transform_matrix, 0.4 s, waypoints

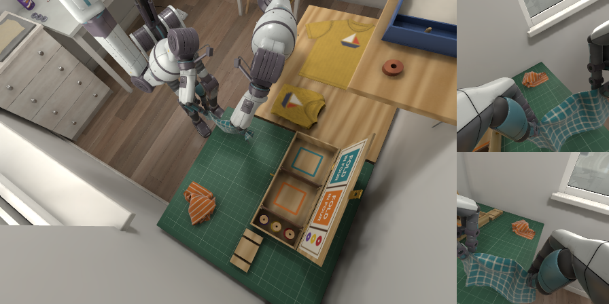R 507 -117 942, 29 12 -95, 36 -93 -1, 0, tips 22 49 154, 25 67 156, 9 56 79. L 668 -58 941, -10 -4 -99, -36 93 0, 0, tips 21 -47 155, 25 -66 155, 9 -56 79. Base. Camera 990 -231 1666, -36 9 -93, 63 76 -17
right matrix: 0.887 0.356 0.293 0.507 0.334 -0.935 0.122 -0.117 0.317 -0.010 -0.948 0.942; gripper: 0.000; thumb: 0.022 0.049 0.154; index: 0.025 0.067 0.156; middle: 0.009 0.056 0.079
left matrix: -0.928 -0.360 -0.099 0.668 -0.358 0.933 -0.038 -0.058 0.106 0.000 -0.994 0.941; gripper: 0.000; thumb: 0.021 -0.047 0.155; index: 0.025 -0.066 0.155; middle: 0.009 -0.056 0.079
base: 0.000 0.000 0.000

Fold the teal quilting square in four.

right matrix: 0.895 0.355 0.272 0.514 0.317 -0.932 0.173 -0.139 0.315 -0.068 -0.947 0.923; thumb: 0.024 0.075 0.143; index: 0.030 0.039 0.143; middle: 0.009 0.055 0.079
left matrix: -0.930 -0.347 -0.118 0.677 -0.352 0.936 0.020 -0.083 0.104 0.060 -0.993 0.923; thumb: 0.022 -0.064 0.149; index: 0.027 -0.051 0.151
